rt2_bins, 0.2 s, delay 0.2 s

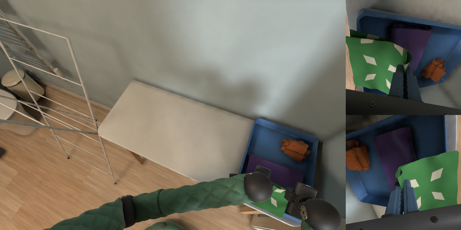R 609 -363 153, 41 4 -91, -91 0 -42, 4. L 612 -252 152, 40 -25 -88, 91 0 41, 3. Base. Camera 368 -44 953, 41 27 -87, 43 -90 -8

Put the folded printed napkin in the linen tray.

0 138 128 121 127 134 128 255 137 128 121 127 134 128 254 128 128 128
